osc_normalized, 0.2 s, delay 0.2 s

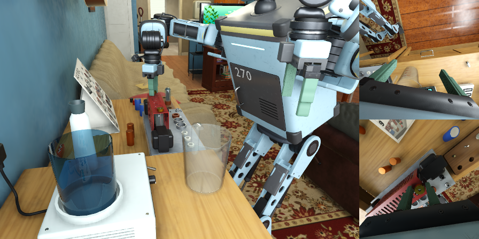R 409 -253 185, 0 0 -100, -65 -76 0, 33. L 327 364 331, 0 0 -100, 57 82 0, 110. Base. Camera 757 692 496, -41 -82 -40, -90 44 1

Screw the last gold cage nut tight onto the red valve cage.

[0.000, -0.002, -0.001, 0.001, -0.002, 0.664, 0.41, 0.000, 0.000, 0.000, 0.000, 0.000, 0.000, -1.00, 0.000, 0.000, 0.000]
